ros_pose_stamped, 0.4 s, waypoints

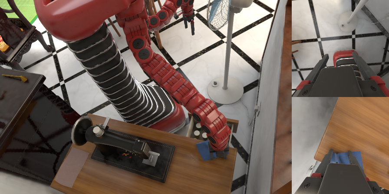R 157 -765 754, -5 -9 -99, -91 41 1, 49. L 500 62 774, 0 0 -100, 0 -100 0, 80. Camera -41 -1014 1811, 3 58 -81, 88 -40 -26
right_pose: {position: {x: 0.1574, y: -0.7652, z: 0.7542}, orientation: {x: 0.545, y: -0.837, z: 0.026, w: 0.045}}
right_gripper: {position: 0.0490}
left_pose: {position: {x: 0.4996, y: 0.0618, z: 0.7736}, orientation: {x: -1.000, y: 0.000, z: 0.001, w: 0.001}}
left_gripper: {position: 0.0800}

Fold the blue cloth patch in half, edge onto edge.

right_pose: {position: {x: 0.1620, y: -0.7658, z: 0.7497}, orientation: {x: 0.544, y: -0.837, z: 0.028, w: 0.040}}
right_gripper: {position: 0.0580}
left_pose: {position: {x: 0.4997, y: 0.0615, z: 0.7735}, orientation: {x: -1.000, y: 0.000, z: 0.000, w: 0.000}}
